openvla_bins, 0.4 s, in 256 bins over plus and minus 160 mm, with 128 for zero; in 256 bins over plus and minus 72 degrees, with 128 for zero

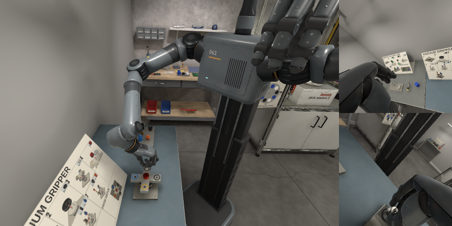R -106 234 754, -4 86 50, 95 -12 29, 15, tips 17 31 124, 25 62 124, 6 63 124, -13 40 67. L 175 -92 250, -4 86 51, 74 -31 59, 96, tips 17 13 122, 29 -106 123, 6 -107 125, -18 -107 121. Base. Camera 700, 4 -86 -51

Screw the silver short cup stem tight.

127 128 128 129 108 116 36 128 125 128 128 130 128 128 127 129 128 128 128 128 128 128 128 128 128 255 128 128 128 128 128 128 128 128 128 128 128 128 128 128 128
